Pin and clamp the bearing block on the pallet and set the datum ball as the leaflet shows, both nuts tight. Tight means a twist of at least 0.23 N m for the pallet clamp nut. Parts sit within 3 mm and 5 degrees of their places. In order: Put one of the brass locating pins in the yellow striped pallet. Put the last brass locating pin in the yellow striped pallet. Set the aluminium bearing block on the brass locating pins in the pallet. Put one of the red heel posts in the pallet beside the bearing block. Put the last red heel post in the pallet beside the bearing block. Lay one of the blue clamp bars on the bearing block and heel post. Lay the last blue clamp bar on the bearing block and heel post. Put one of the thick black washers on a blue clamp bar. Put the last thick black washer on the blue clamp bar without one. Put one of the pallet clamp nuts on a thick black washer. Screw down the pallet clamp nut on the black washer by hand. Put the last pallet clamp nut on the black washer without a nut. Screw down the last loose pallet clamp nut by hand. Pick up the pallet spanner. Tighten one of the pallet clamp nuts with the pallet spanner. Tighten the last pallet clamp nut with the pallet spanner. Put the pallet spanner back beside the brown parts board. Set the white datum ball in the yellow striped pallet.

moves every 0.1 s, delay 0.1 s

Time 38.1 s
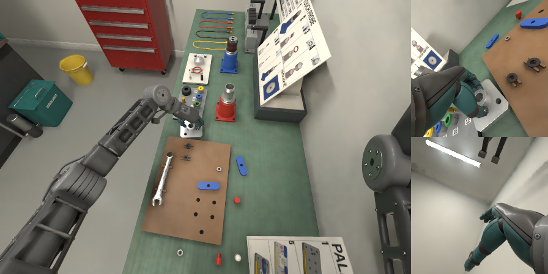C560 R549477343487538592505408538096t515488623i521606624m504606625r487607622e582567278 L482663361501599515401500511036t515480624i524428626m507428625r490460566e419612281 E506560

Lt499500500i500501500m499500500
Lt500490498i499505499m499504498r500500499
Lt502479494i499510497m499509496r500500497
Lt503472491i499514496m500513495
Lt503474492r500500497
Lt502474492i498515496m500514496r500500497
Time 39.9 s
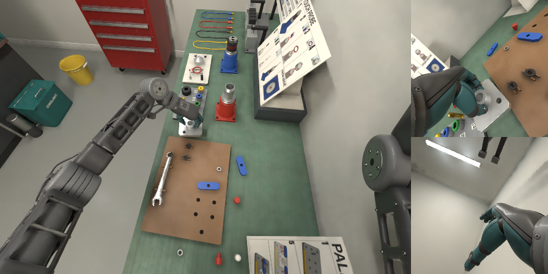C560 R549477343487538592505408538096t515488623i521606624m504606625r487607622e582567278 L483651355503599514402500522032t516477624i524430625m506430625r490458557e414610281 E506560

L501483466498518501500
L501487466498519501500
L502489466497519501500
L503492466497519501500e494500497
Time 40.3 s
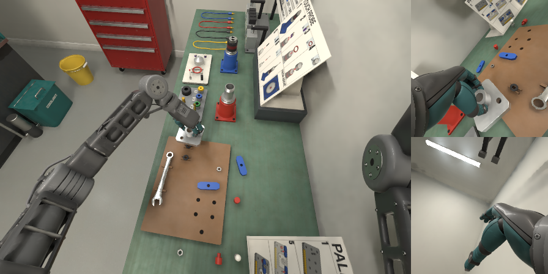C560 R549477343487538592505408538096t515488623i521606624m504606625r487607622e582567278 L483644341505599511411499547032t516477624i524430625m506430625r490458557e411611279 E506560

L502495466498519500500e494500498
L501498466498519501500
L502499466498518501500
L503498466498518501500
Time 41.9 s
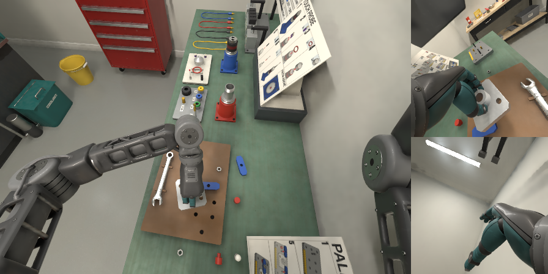C560 R549477343487538592505408538096t515488623i521606624m504606625r487607622e582567278 L487644283501600500499500600032t515477624i524430625m506430625r490457556e407601283 E506560

L501499493
L500498501499500500500
hold
B499500500
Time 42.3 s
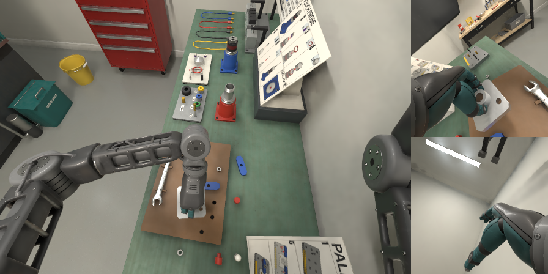C560 R549477343487538592505408538096t515488623i521606624m504606625r487607622e582567278 L488644280500600500506500600032t515477624i524430625m506430625r490457556e408601283 E506560

L500499500 B494500500
B486500500
B476500500
B465501500
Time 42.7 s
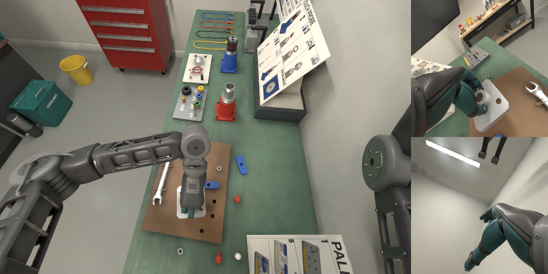C560 R549477343487537592505408538096t515488623i521606624m504606625r487607622e581567276 L488644280501600500506500600032t515477624i524430625m506430625r490457556e408601282 E506560

B456501500
B448500499
B442500499
B436500499
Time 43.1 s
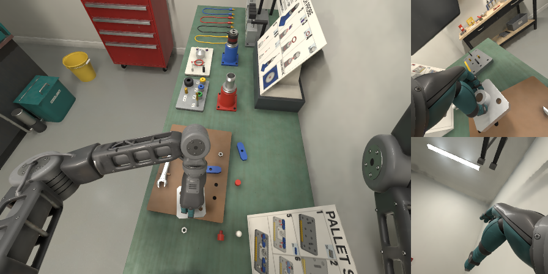C560 R549477343487538592505408538096t515488623i521606624m504606625r487607622e581567274 L488644280501600500506500600032t515477624i524430625m506430625r490457556e407601280 E506560

B432500500
B430500500
B429500500
B430501499
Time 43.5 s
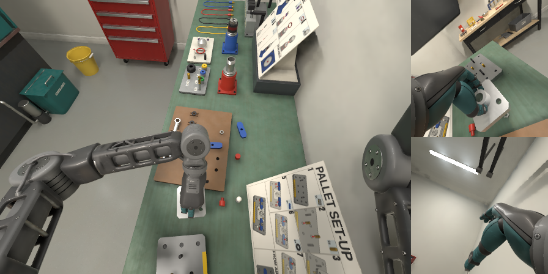C560 R549477343487538592505408538096t515488623i521606624m504606625r487607622e581567274 L488644280501600500506500600032t515477624i524430625m506430625r490457556e407601280 E506560

B432501499
B436500500
B441499500
B448500500
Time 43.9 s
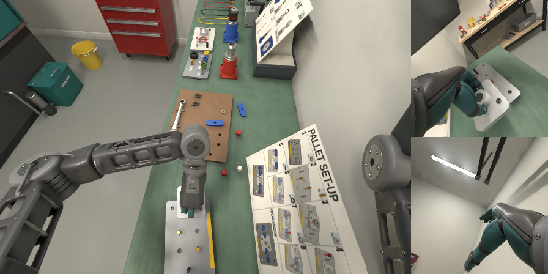C560 R549477343487538592505408539096t515488623i521606624m504606625r487607622e581567275 L488644279501600500506500600032t515477624i524430625m506430625r490457556e408601281 E506560

B456501499
B465500500
B475499500
B485500500
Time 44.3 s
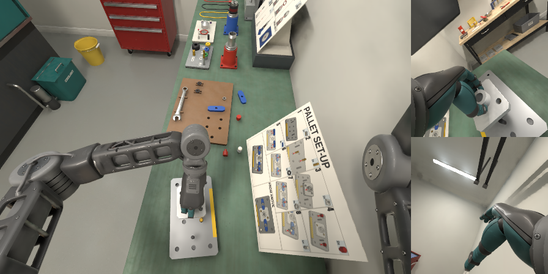C560 R549477343487538592505408539096t515488623i521606624m504606625r487607622e582567277 L488644279500600500506500600032t515477624i524430625m506430625r490457556e408601283 E506560

hold
hold
hold
hold
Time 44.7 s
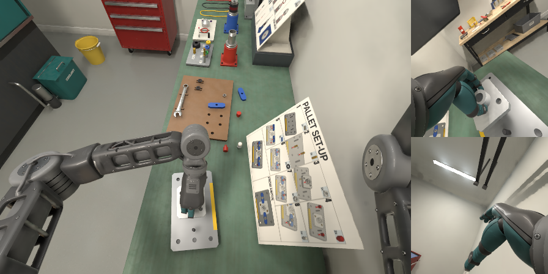C560 R549477343487537592505408538096t515488623i521606624m504606625r487607622e582567278 L488644280501600500506500600032t515477624i524430625m506430625r490457556e408601283 E506560

hold
Lt503473492i497515496
hold
hold
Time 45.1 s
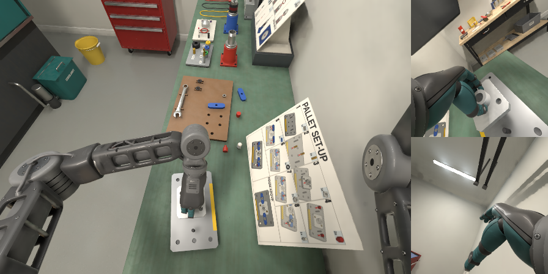C560 R549477343487538592505408538096t515488623i521606624m504606625r487607622e582567278 L488644280501600500506500600032t515477624i524430625m506430625r490457556e408601283 E506560

L500505496
L500512493
L500517493
L500517497
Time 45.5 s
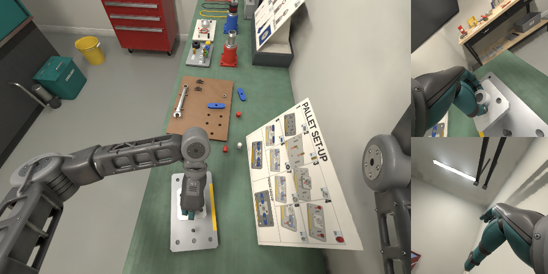C560 R549477343487538592505408538096t515488623i521606624m504606625r487607622e582567278 L488648278500600500506500600032t516477624i523430625m506430625r490457556e408603282 E506560

L500510500501500500500
hold
hold
hold
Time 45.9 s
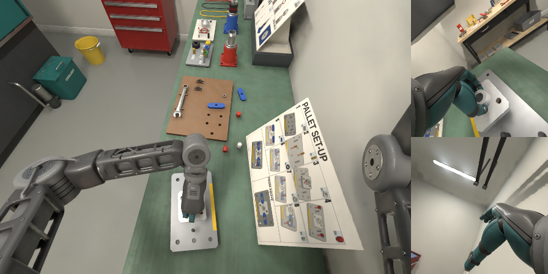C560 R549477343487538592505408538096t515488623i521606624m504606625r487607622e582567278 L488652277500600500506500600032t516477624i523430625m506430625r490457556e408604282 E506560

hold
L500500500
L500501500500502498500
L500502500
L500502500t501473491m500513495
L500503500500501500500
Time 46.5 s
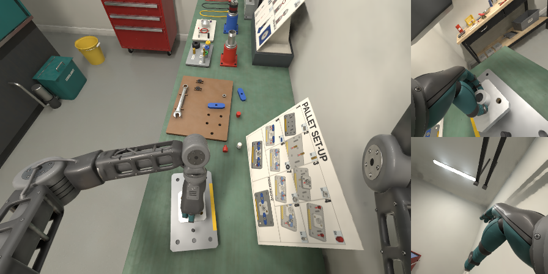C560 R549477343487538592505408538096t515488623i521606624m504606625r487607622e582567278 L488653277502600500507499600032t516477624i523430625m506430625r490457556e407605281 E506560

L500504500
L500504500
L500504500
L500503501
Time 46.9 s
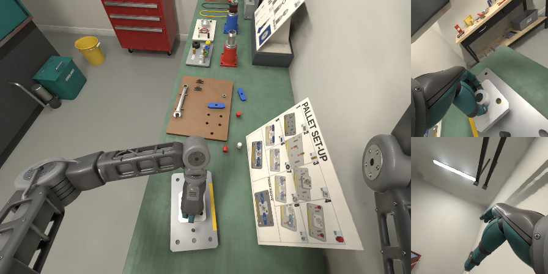C560 R549477343487538592505408538096t515488623i521606624m504606625r487607622e582567278 L488655277502600500508500600032t515477624i523430625m506430625r490457556e408606281 E506560

L500503501
L500503500
L500504500
L500504500
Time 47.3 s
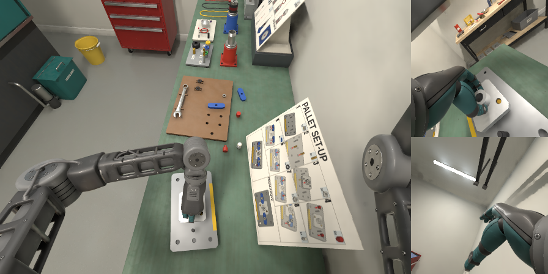C560 R549477343487538592505408538096t515488623i521606624m504606625r487607622e582567278 L488657277502600500508499600032t515477624i523430625m506430625r490457556e408606281 E506560

L500504500
L500502500
hold
hold
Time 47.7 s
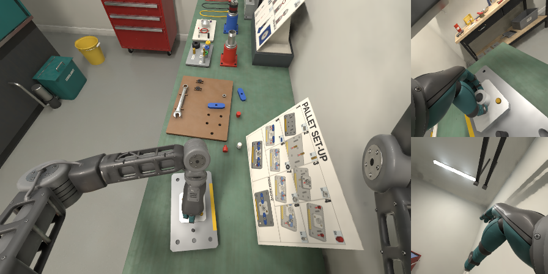C560 R549477343487538592505408538096t515488623i521606624m504606625r487607622e582567278 L488659277502600500508499600032t515477624i523430625m506430625r490457556e408607280 E506560

L500501500t500486497i499508499m500507498
Lt501500500i500501500m500501500
Lt500502500i500498500m500498500
Lt500504500i500496500m500496500
Lt500508500i500491500m500491500r500501502
Li500492500m500492500r500501505
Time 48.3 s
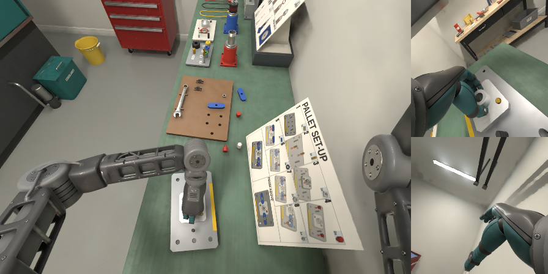C560 R549477343487538592505408538096t515488623i521606624m504606625r487607622e582567278 L488659277502600500508499600042t515482624i523425626m506425625r490457556e408607280 E506560

Lt500504500i500496500m500495500r500501505
Lm500499500r500501505
L500497500r500501505
L500492500r500501504
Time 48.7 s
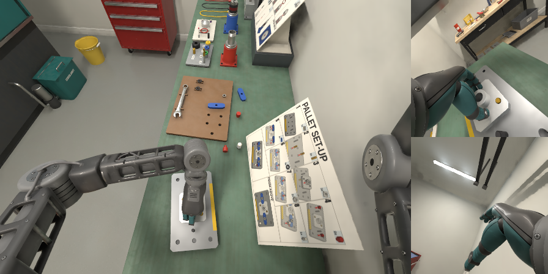C560 R549477343487538592505408538096t515488623i521606624m504606625r487607622e582567278 L488659277502600500508499600051t515486624i523421626m506420626r490459563e408607280 E506560

L500486501r500501503
L501481502
L505480508
L511482518
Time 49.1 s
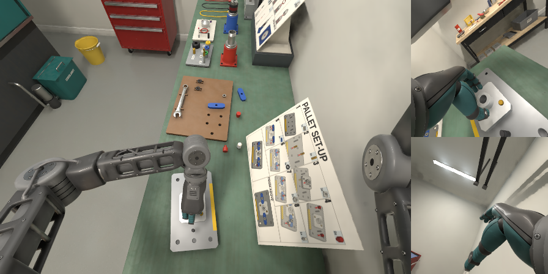C560 R549477343487538592505408538096t515488623i521606624m504606625r487607622e582567278 L488651279502600500508499600051t515486624i523421626m506420626r490460566e408605282 E506560

L512488520
L507494511
L502499502
hold
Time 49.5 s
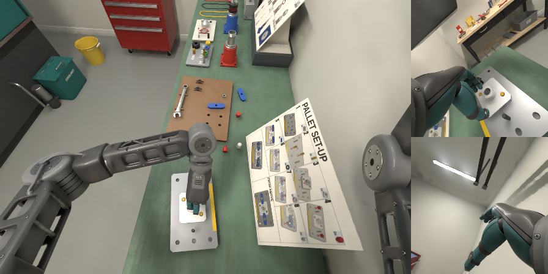C560 R549477343487538592505408538096t515488623i521606624m504606625r487607622e582567278 L492648284502600500508500600051t515486624i523421626m506420626r490460566e413603284 E506560

hold
hold
hold
Lt500502501i500496501m500505498
Lt499510501i497487501m499521488
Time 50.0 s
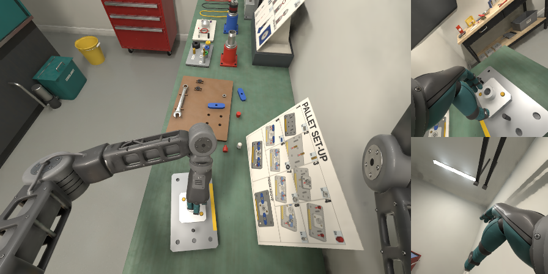C560 R549477343487538592505408538096t515488623i521606624m504606625r487607622e582567278 L492648284502600500508499600051t515487625i523419626m506422625r490460566e413603284 E506560

Lt500519500i495481500m499533468
Lt500522498i494481498m500528460
Li495487497m501513468
Lm501501483
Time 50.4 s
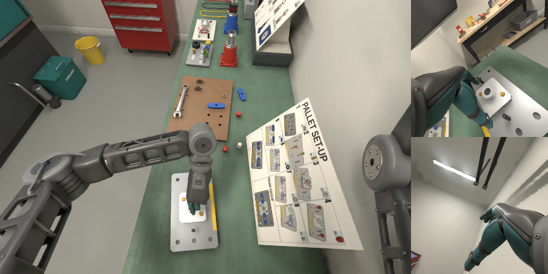C560 R549477343487538592505408538096t515488623i521606624m504606625r487607622e582567278 L492648284502600500508499600068t515510624i517397625m506456583r490460566e413603284 E506560

Lm501501492
Lt500501500m500501495
hold
L500500501500499500500t500495501i499510502m500500499
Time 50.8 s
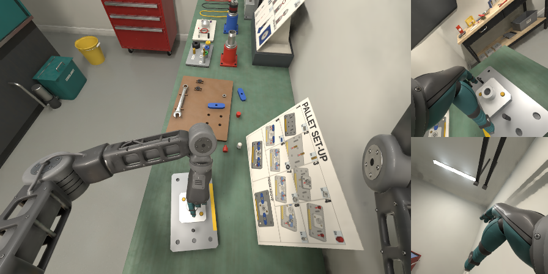C560 R549477343487538592505408538096t515488623i521606624m504606625r487607622e582567278 L492648284502600500508499600072t515512623i516394624m506457574r490460566e413603284 E506560

L502499505501496498500t500487502i499517502
L505498509501492496500t500486501i499516501e494496500
L507497512500488495500t500489501i500511500e491498498
L508496515500485494500i500511500
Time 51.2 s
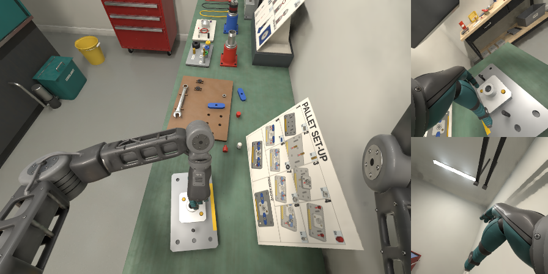C560 R549477343487538592505408538096t515488623i521606624m504606625r487607622e582567278 L494648287506600502498499600048t515498626i515413626m506457574r490460566e411602284 E506560

L509496516501483493500i500511500
L510496517501483493500t500499498i500511500
L510497517502483493500t500494499i500505500
L510498517502483493500t500492500i500506500
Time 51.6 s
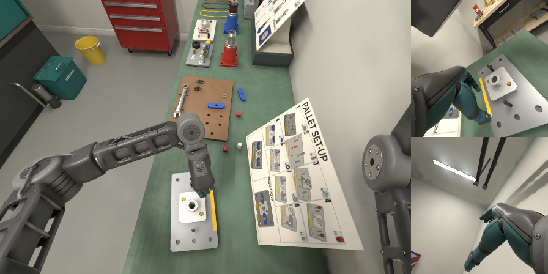C560 R549477343487538592505408538096t515488623i521606624m504606625r487607622e582567278 L498646294515599506473499596037t515494625i515425626m506457574r490460566e407604282 E506560

L509499516502483493500t500490500
L510499516503483493500t500489500
L510499517504483493500t500490500
L511500517504483493500t500498499i501505499
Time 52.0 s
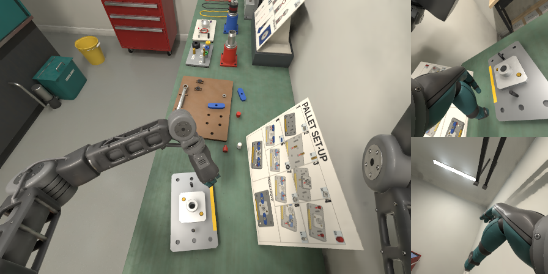C560 R549477343487538592505408538096t515488623i521606624m504606625r487607622e582567278 L502645302522596514450499587023t515481625i515429626m506457574r490460566e404605279 E506560

L511500516504483494500t501490498i502513497m500500498r500500498
L511500516504483494500t500496499i500504499m500500499r501500500e492501495
L510500516505483494500t501488498i501508498m500500498r500500498
L510501516505483494500t500502501i499492502m500500501r500500501
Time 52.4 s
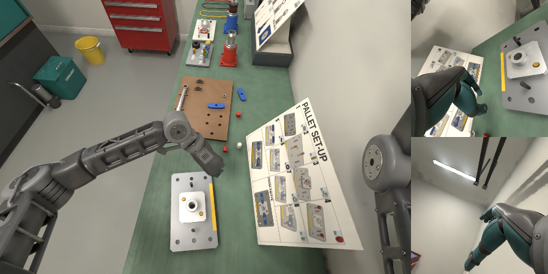C560 R549477343487538592505408538096t515488623i521606624m504606625r487607622e582567278 L507646309525593526430499572011t516473623i516437624m506457573r490460565e401607277 E506560

L512501515506483495500t499503501
L512501516506482495500
L511501516506482496500
L511501516506483496500
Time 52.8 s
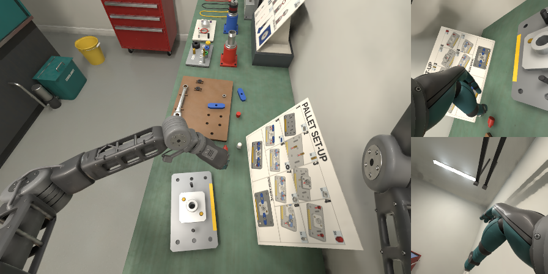C560 R549477343487538592505408538096t515488623i521606624m504606625r487607622e582567278 L511646316523589539414499551018t515476624i515430626m506457574r490460566e401609276 E506560

L512502516507483496500
L512503516507483497500
L512504515507483497500
L512504516507483498500
